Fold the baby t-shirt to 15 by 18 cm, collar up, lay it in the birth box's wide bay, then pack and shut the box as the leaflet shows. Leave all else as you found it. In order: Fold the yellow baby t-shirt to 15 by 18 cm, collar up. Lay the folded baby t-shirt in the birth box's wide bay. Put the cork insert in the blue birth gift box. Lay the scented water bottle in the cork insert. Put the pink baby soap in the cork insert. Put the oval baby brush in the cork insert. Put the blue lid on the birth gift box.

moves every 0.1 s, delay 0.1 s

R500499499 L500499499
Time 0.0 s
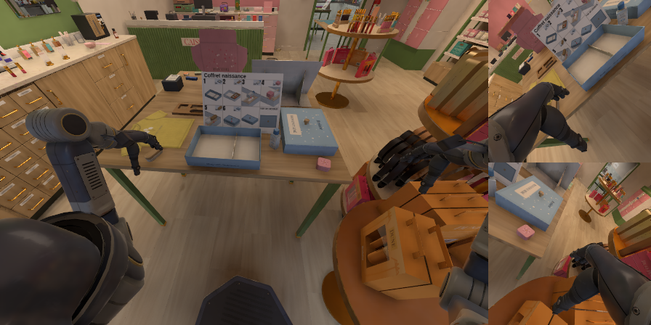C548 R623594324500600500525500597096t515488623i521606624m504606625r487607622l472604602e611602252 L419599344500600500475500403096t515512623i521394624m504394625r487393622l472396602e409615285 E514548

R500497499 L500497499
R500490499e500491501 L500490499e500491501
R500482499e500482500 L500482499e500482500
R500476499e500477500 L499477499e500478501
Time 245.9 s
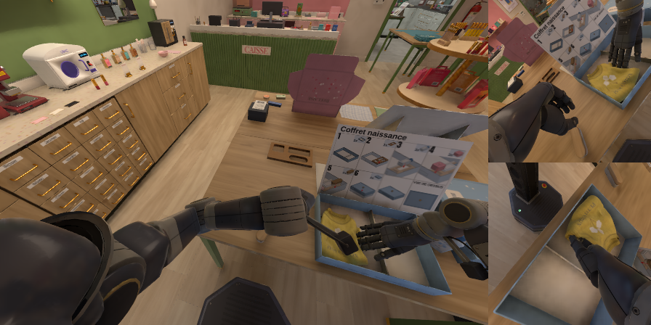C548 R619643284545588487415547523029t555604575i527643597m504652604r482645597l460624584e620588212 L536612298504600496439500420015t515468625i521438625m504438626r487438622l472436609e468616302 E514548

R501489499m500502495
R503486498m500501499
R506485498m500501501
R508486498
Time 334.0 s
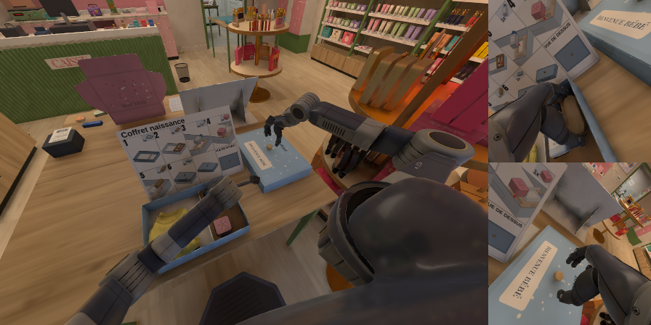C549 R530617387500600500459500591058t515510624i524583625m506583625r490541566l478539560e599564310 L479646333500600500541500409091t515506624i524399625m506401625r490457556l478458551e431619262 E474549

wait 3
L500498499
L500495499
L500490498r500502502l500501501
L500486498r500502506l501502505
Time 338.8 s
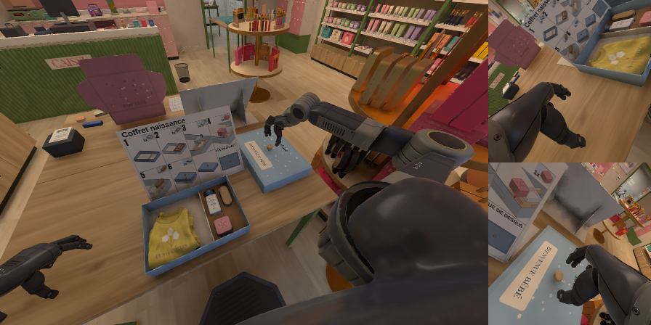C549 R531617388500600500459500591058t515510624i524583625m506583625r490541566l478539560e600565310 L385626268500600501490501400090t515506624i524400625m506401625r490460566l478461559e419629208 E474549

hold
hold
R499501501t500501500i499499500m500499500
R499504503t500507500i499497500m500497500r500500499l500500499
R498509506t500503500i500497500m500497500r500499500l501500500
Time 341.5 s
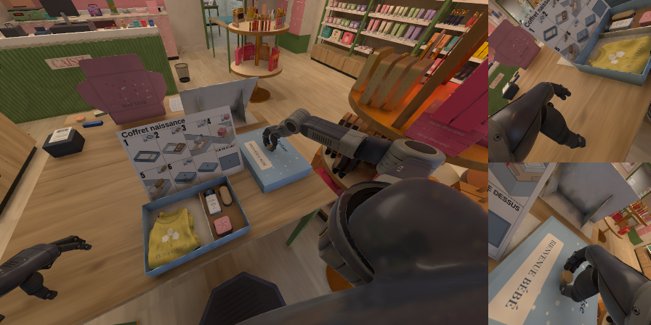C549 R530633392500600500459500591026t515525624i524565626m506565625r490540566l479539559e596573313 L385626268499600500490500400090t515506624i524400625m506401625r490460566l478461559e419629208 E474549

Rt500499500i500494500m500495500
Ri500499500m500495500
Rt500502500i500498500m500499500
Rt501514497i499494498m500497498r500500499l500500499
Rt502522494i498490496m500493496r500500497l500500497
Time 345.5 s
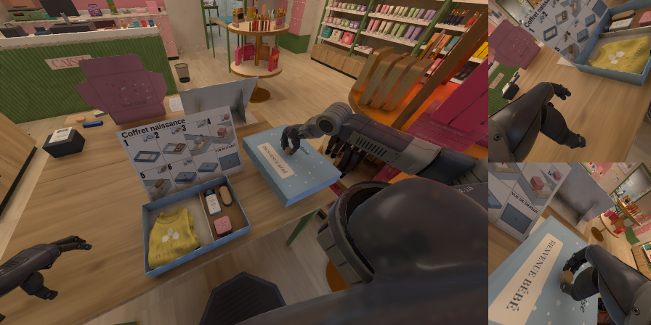C549 R545614364500600501459500591019t515527624i524561626m506561625r490543556l478542551e613563284 L385626268499600500490500400090t515506624i524400625m506401625r490460566l478461559e419630208 E474549

R507497477499497500500e506500477
R504496477500494500500e504500478
R501497476500491500500e503503479
R497498477500489500500e502509483
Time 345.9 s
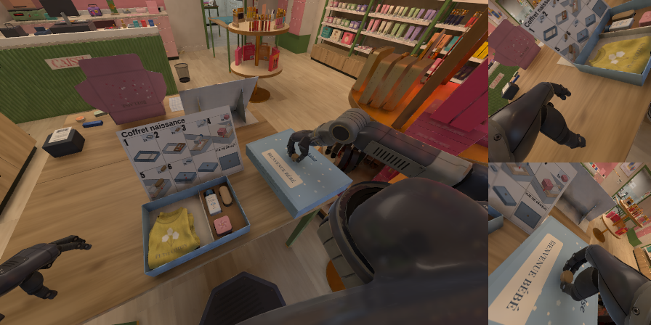C549 R548612354501600501454500589019t515527624i524560626m506561625r490543556l478542551e615563273 L385626268499600500490500400090t515506624i524400625m506401625r490460566l478461559e419629208 E474549

R495498481500489500500e496543490
R496498484499490500500e489567496
R496499486499490500500e486558499
R494499486500489500500e490532500
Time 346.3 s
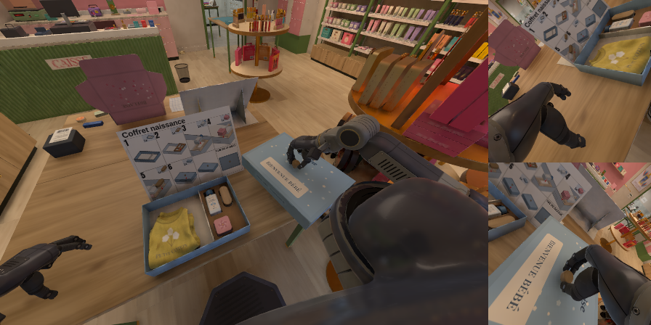C549 R546612346500600500440500580019t515527624i524560626m506561625r490543556l478542551e612585270 L385626268499600500490500400090t515506624i524400625m506401625r490460566l478461559e419629208 E474549

R492498486500488500500e495514500
R491498487499488500500
R491498489500489500500
R490499490500490500500
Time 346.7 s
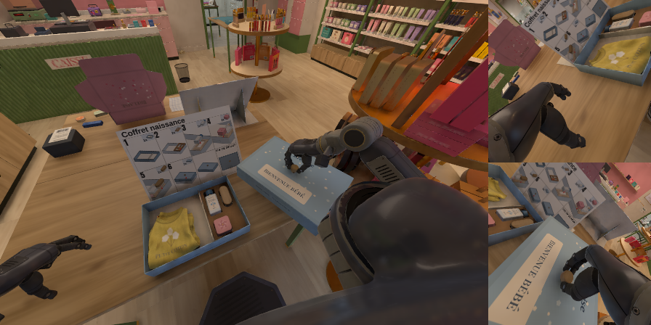C549 R543611341500600500427500568019t515527624i524560626m506561625r490543556l478542551e610588270 L385625268499600500490500400090t515506624i524400625m506401625r490460566l478461559e419629208 E474549

R489499490500489500500
R488500490500489500500
R489500491500490500500
R489499490499490500500
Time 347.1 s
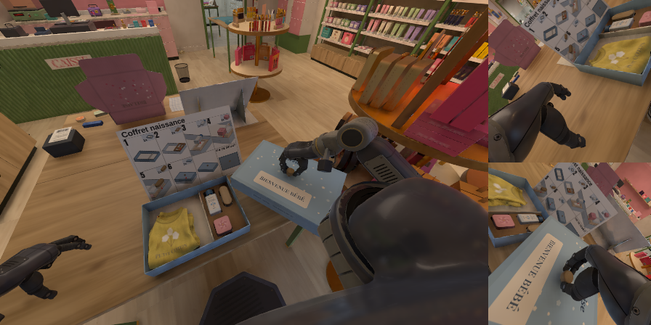C549 R538612337500600501417500555018t515527624i524560626m506561625r490543556l478542551e610589272 L385626268499600500490500400090t515506624i524400625m506401625r490460566l478461559e419629208 E474549

R489498490499489500500
R488498490500489500500
R486498491500489500500
R485499490500489500500e499497511
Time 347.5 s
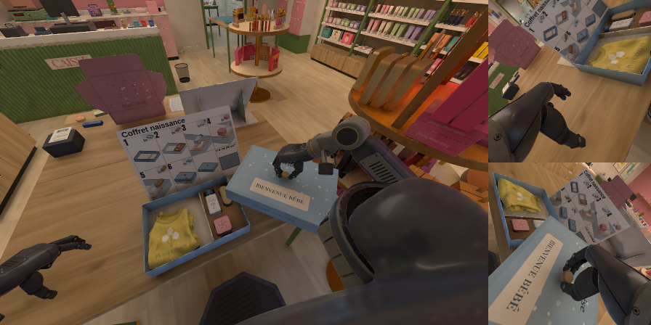C549 R532612333501600500409501541018t515527624i524560626m506561625r490543556l478542551e609589277 L385626268499600500490500400090t515506624i524400625m506401625r490460566l478461559e419629208 E474549

R485500490500490500500e499497511
R485500490500490500500e498499513
R483499491500489500500e496500516
R482498491500489500500e496499517
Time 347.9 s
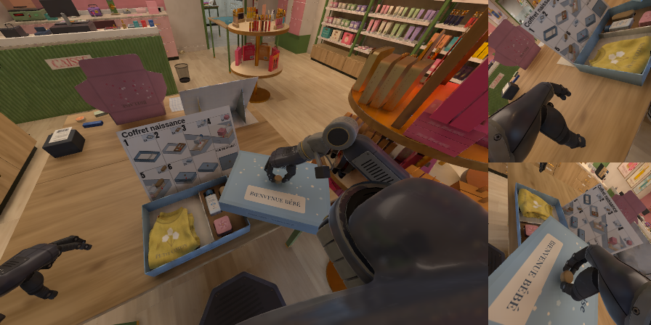C549 R526612329501600500403501525018t515527624i524560626m506561625r490543556l478542551e608588283 L385626268500600500490500400090t515506624i524400625m506401625r490460566l478461559e419629208 E474549

R482499490500490500500e495499518
R481498489500490501500e495498520
R479497490500490501500e493497523
R476498490500489500500e489497526
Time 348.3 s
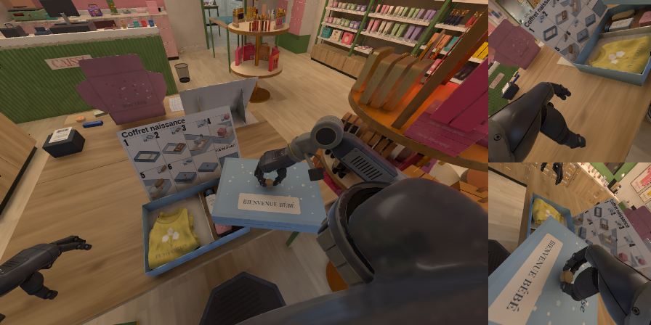C549 R517611325500600500400500510018t515527624i524560626m506561625r490543556l478542551e605587292 L385625268500600500490500400090t515506624i524400625m506401625r490460566l478461559e418629208 E474549

R473499489500489500500e486497529
R470500488500489500500e483497532
R467500488500489500500e479496534
R464499488500489501500e475496535
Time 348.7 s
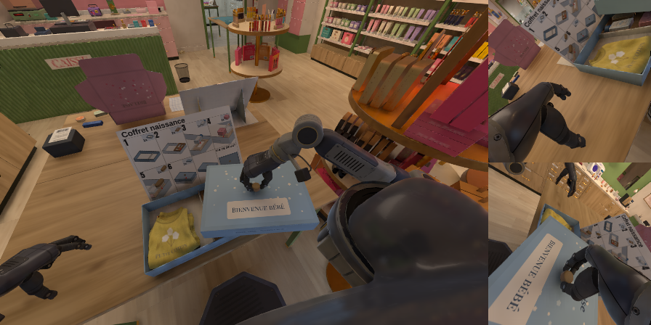C549 R505612321501600500400501492018t515527624i524560626m506561625r490543556l478542551e598586306 L385626268500600500490500400090t515506624i524400625m506401625r490460566l478461559e419629208 E474549

R463500488500490501500e471496535
R464500489501490500500
R464500489501491500500
R464499490500492501500
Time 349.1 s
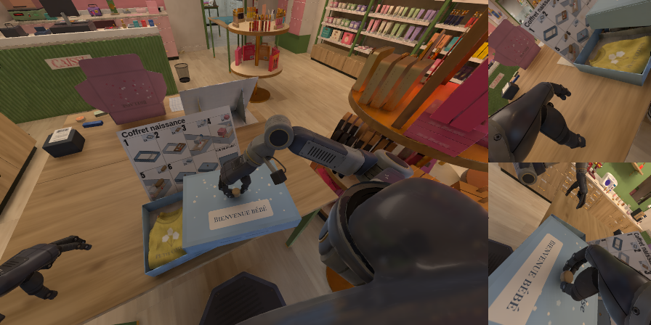C549 R489612316501600500403501477018t515527624i524560626m506561625r490543556l478542551e584584320 L385626268499600500490500400090t515506624i524400625m506401625r490460566l478461559e419629208 E474549

R464498490500493501500
R465498491500494501500e464493523
R466500492500495500500e465492519
R466501493500496500500e464495515
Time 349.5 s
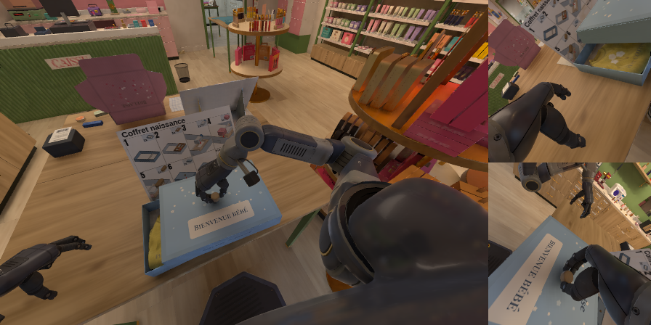C549 R473612313501600500406501467018t515527624i524560625m506561625r490543556l478542551e568581331 L385625268500600500490500400090t515506624i524400625m506401625r490460566l478461559e419629208 E474549

R468503494500496501500e466498512
R472503495500497501500e470499509
R476502496
R483501497501499501500
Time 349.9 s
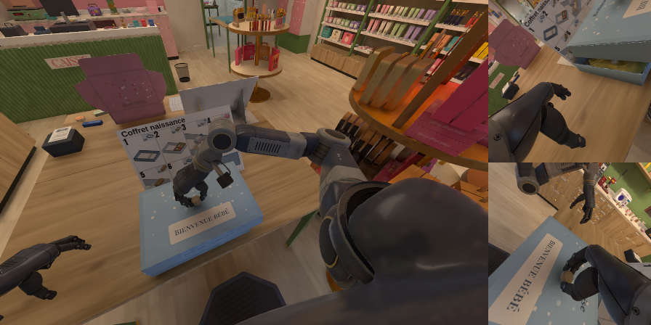C549 R459613310501600500408501462018t515528624i524560625m506561625r490543556l478542551e555580335 L385625268500600500490500400090t515506624i524400625m506401625r490460566l478461559e419629208 E474549

R490500497
R496499498
hold
hold
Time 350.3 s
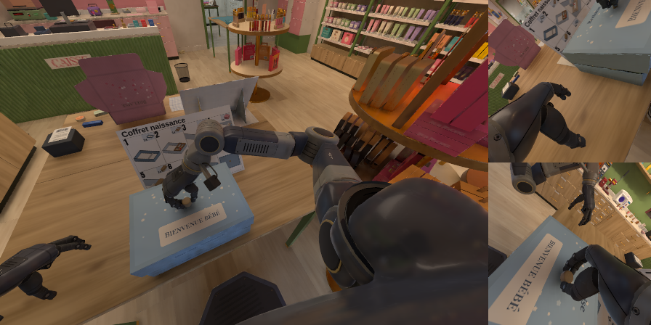C549 R454614310500600501408500461018t515528624i524560625m506561625r490543556l478542551e551580335 L385625268500600500490500400090t515506624i524400625m506401625r490460566l478461559e419629208 E474549

hold
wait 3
R501499500
R501501500
R501503500
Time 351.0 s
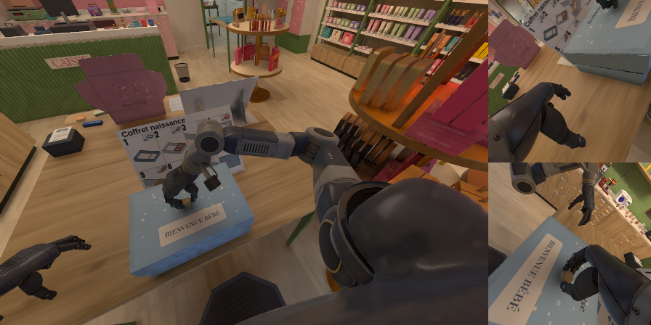C549 R455614310500600501408500461018t515528624i524560625m506561625r490543556l478542551e552581335 L385625268500600500490500400090t515506624i524400625m506401625r490460566l478461559e419629208 E474549

R500504499500501500500
R500505499
R500505499
R501504500
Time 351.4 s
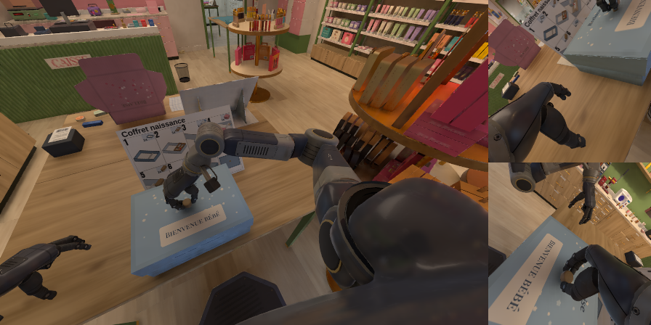C549 R454617310500600500408500462018t515528624i524560625m506561625r490543556l478542551e552582335 L385625268500600500490500400090t515506624i524400625m506401625r490460566l478461559e419629208 E474549

R501504499
R501504499
R501504499
R501505500
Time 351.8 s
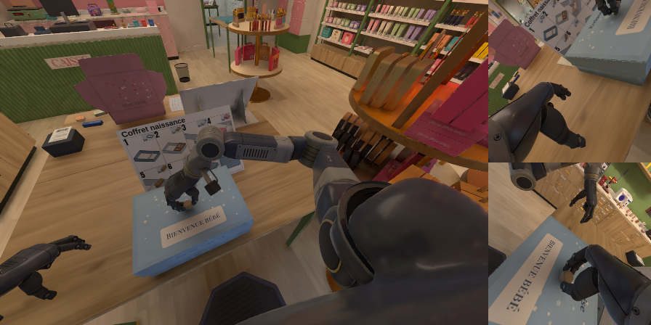C549 R454619310500600500407500462018t515528624i524560625m506561625r490543556l478542551e552583334 L385625268500600500490500400090t515506624i524400625m506401625r490460566l478461559e419629208 E474549

R500505500
R500504500
R501504499
R502504499
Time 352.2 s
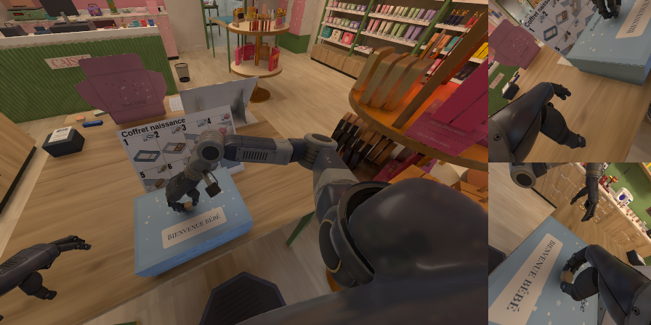C549 R454622310500600500407500462018t515528624i524560625m506561625r490543556l478542551e552585334 L385625268500600500490500400090t515506624i524400625m506401625r490460566l478461559e419629208 E474549

R502504499e501499500
R501505500
R501505500
R501505500
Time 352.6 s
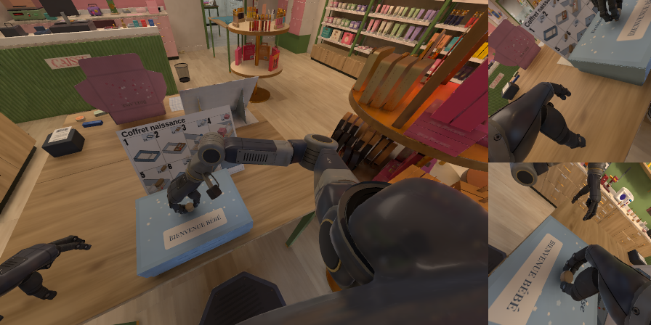C549 R454624310500600500407500462018t515528624i524560625m506561625r490543556l478542551e553586333 L385625268500600500490500400090t515506624i524400625m506401625r490460566l478461559e419629208 E474549

R501505500
R501505499
R501504499
R501504499
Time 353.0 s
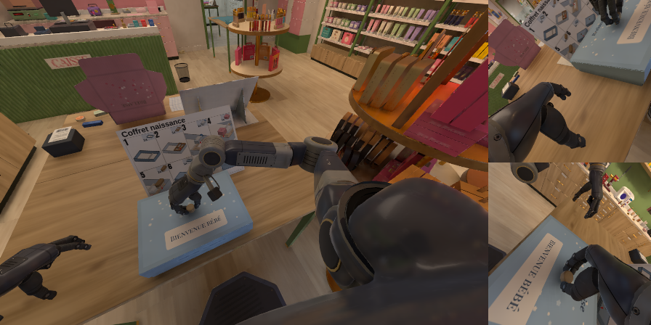C549 R454627310500600500407500462018t515528624i524560625m506561625r490543556l478542551e553587333 L385625268500600500490500400090t515506624i524400625m506401625r490460566l478461559e419629208 E474549

R501504500
R501504500
R501504499
R501504499
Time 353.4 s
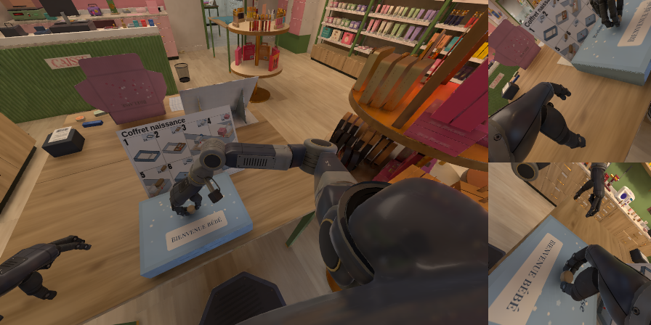C549 R454629310500600500408500462018t515528624i524560625m506561625r490543556l478542551e553588332 L385625268500600500490500400090t515506624i524400625m506401625r490460566l478461559e419629208 E474549

R501504500
R502505500
R501505499
R500504499
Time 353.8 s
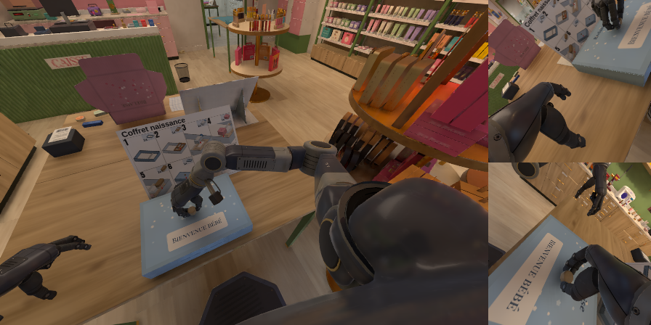C549 R455632310500600500407500462018t515527624i524560625m506561625r490543556l478542551e554590332 L385625268500600500490500400090t515506624i524400625m506401625r490460566l478461559e419629208 E474549

R501499500
R501498500
R500499499
hold
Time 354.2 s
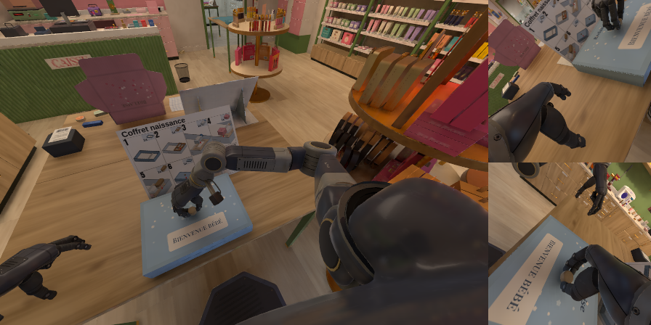C549 R455632310500600500407500462018t515527624i524560625m506561625r490543556l478542551e554590332 L385625268500600500490500400090t515506624i524400625m506401625r490460566l478461559e419629208 E474549

hold
hold
hold
R500500499
hold
hold
hold
hold
hold
hold
R501499499
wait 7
Rt503525492i498487496m500490496
Rt501511497i499495498m500496498
Rt500499500i500501500m500501500
Rt500498500i500502500m500502500
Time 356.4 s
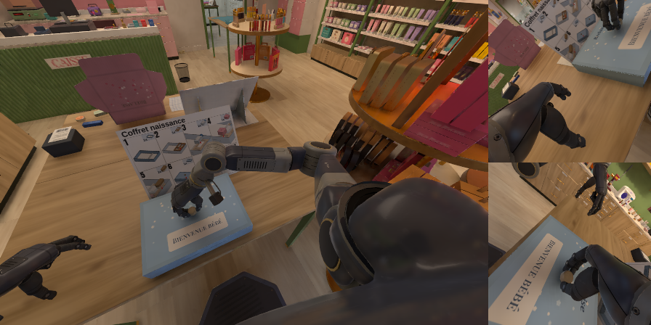C549 R454631310500600500407500462020t515526624i524561626m506562625r490543556l478542551e554590332 L385625268500600500490500400090t515506624i524400625m506401625r490460566l478461559e419629208 E474549

Rt500497500i500503500m500503500
Rt500497500i500504500m500504500
Rt500491500i500512500m500511500r500498504l500498503
Rt500485500i500519500m500518500r500499504l500499503
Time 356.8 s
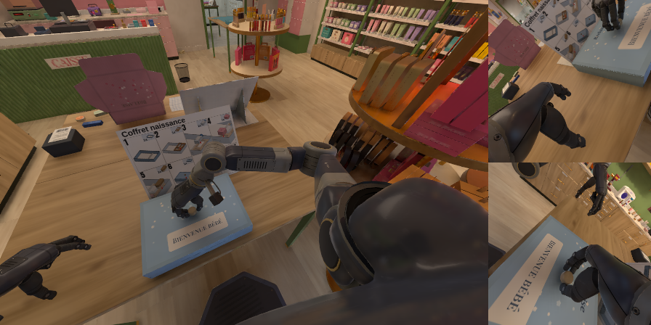C549 R454631310500600500408500462031t515522624i524567626m506568625r490543556l478542551e554590332 L385625268500600500490500400090t515506624i524400625m506401625r490460566l478461559e419629208 E474549

Rt500479500i499524500m500524500r500498507l501498506
Rt500485500i499518500l500500504
Rr500500504l500500503
Rr500500502l500500502
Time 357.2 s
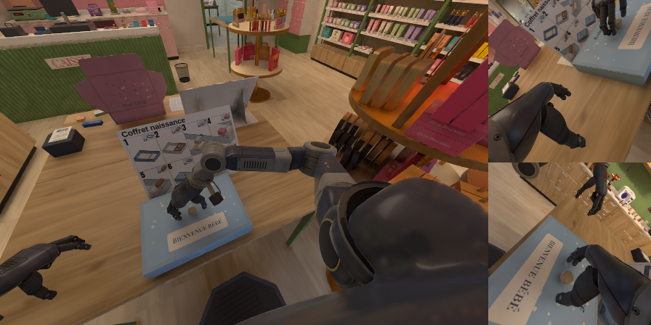C549 R454631310500600500407500462074t515502625i523591626m506591625r490541563l478540557e554590332 L385625268500600500490500400090t515506624i524400625m506401625r490460566l478461559e419629208 E474549

Rr500500502
hold
Rl501500501
R501495500r500499501
R501488500
R506478499500503500500l500499501
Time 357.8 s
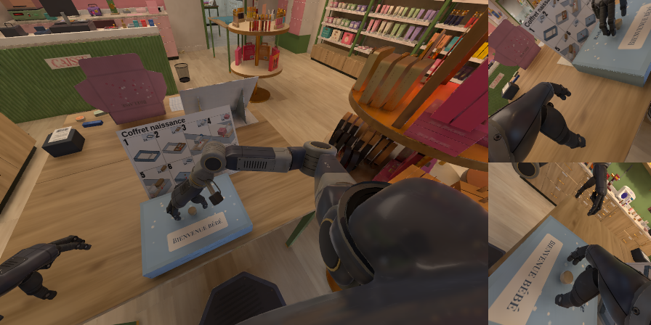C549 R454630311500600500407500462075t515501624i523592626m506591625r490540566l479540559e553589332 L385625268500600500490500400090t515506624i524400625m506401625r490460566l478461559e419629208 E474549

R512471497500506499500
R519471497500509500500
R525476497500512500500e524488498
R529482498500513500500e528490495
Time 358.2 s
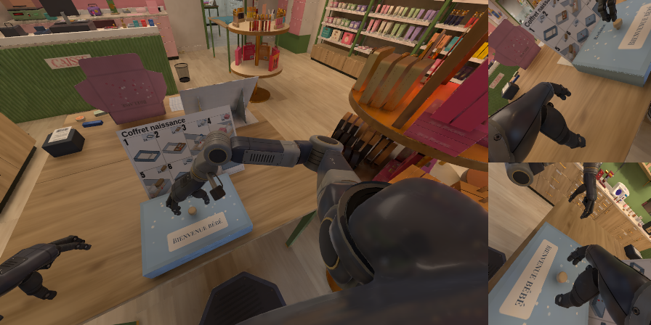C549 R460619310500600500404500472075t515501625i523592626m506591625r490540566l478539560e561584332 L385625268500600500490500400090t515506624i524400625m506401625r490460566l478461559e419629208 E474549

R530487500500512500500e530495492
R532490503500511500500e532498488
R534491504500511499500e534499484
R536492504499511499500e536499481
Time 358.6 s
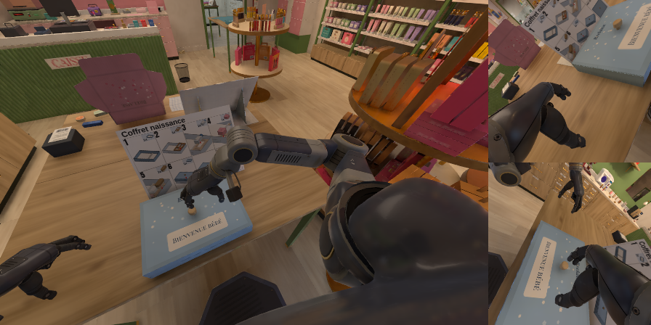C549 R474613311500600501400500491075t515501625i523592626m506591625r490540566l478539560e575582327 L385625268500600500490500400090t515506624i524400625m506401625r490460566l478461559e419629208 E474549

R537492504500511500500e537499477
R538492505500511500500e537500473
R537493506500510500500e535501469
R537495506500510499500
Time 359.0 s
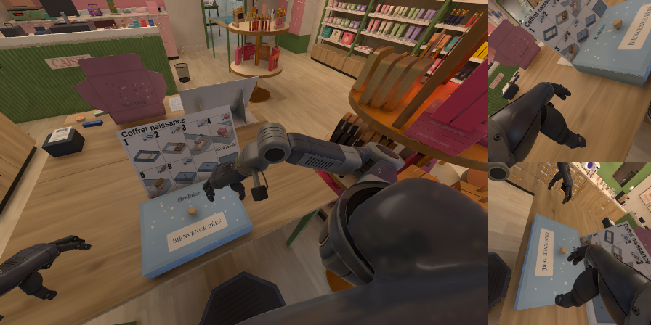C549 R490609313500600500400500508075t515501625i523592626m506591625r490540566l478539560e592583314 L385625268500600500490500400090t515506624i524400625m506401625r490460566l478461559e418629208 E474549

R537495506500511499500
R536497505500511499500
R535498505500511500500
R535498506500510500500e521503457
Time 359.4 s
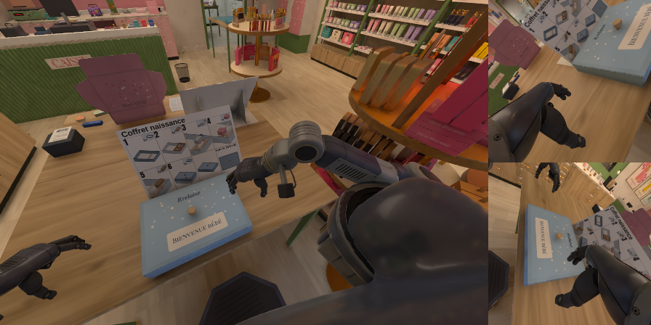C549 R506608316500600500403500524075t515501625i523592626m506591625r490540566l478539560e604585296 L385625268500600500490500400090t515506624i524400625m506401625r490460566l478461559e418629208 E474549

R535497506500510499500
R535498506500511499500
R535499506500511500500
R532499505500509500500e502512463
